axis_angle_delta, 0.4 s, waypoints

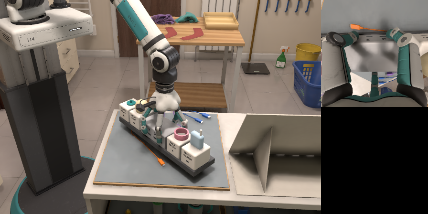R 670 163 945, 1 -1 -100, -54 84 -2, 103, tips 0 -68 146, 59 -27 149, 48 62 146, -19 27 147, -67 -16 146. Base. Camera 1299 -414 1560, -64 56 -53, 67 75 0

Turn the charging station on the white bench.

position: 1.5 -1.6 0.9; rotation: -0.03 0.02 -1.00 16.6; gripper: 8.9; thumb: 0.0 3.5 -0.4; index: -4.2 2.1 -0.9; middle: -3.8 -4.7 -0.9; ring: 2.7 -3.9 -3.2; little: 5.4 1.1 -1.2
base: 0.0 0.0 0.0
